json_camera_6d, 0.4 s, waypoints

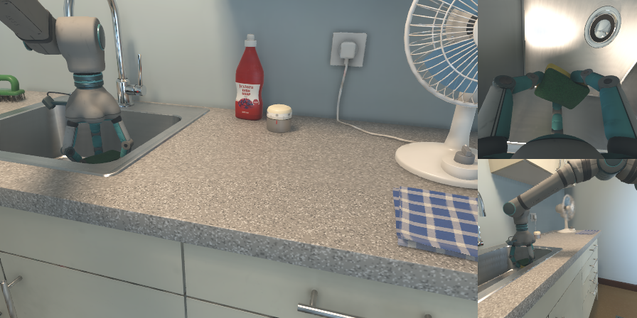R -327 8 868, -1 92 38, 60 -30 74, 60, tips 0 -38 179, 35 20 180, -35 20 180. Camera 1202, 1 -92 -39
{"arm": {"position": [-0.327, 0.008, 0.868], "rotation": [-0.800, -0.239, 0.551, 0.600, -0.300, 0.741], "gripper": 0.060, "thumb": [0.000, -0.038, 0.179], "index": [0.035, 0.020, 0.180], "middle": [-0.035, 0.020, 0.180]}}

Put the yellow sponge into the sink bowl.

{"arm": {"position": [-0.328, 0.074, 0.895], "rotation": [-0.801, -0.244, 0.548, 0.599, -0.304, 0.741], "gripper": 0.045, "thumb": [0.000, -0.035, 0.178], "index": [0.031, 0.018, 0.178], "middle": [-0.032, 0.018, 0.179]}}
